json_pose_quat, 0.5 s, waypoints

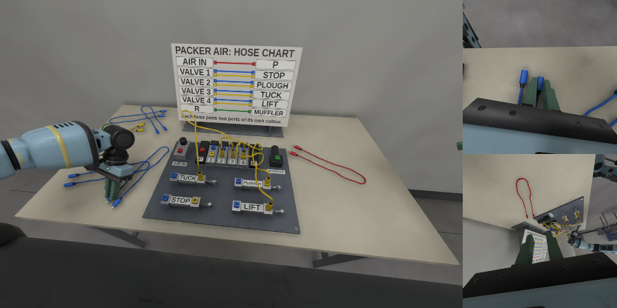R 464 -519 251, 26 70 -67, -94 34 0, 25. L 374 445 16, -63 20 -75, 30 95 0, 12. Base. Head 5 50. Camera 176 7 520, 64 6 -76, 9 -100 0
{"right": {"position": [0.464, -0.519, 0.251], "rotation": [0.334, -0.524, 0.749, 0.231], "gripper": 0.025}, "left": {"position": [0.374, 0.445, 0.016], "rotation": [0.348, -0.142, -0.925, -0.053], "gripper": 0.012}, "base": [0.000, 0.000, 0.000], "head": [0.094, 0.870]}

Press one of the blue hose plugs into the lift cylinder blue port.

{"left": {"position": [0.384, 0.449, 0.070], "rotation": [0.323, -0.143, -0.934, -0.051], "gripper": 0.000}}
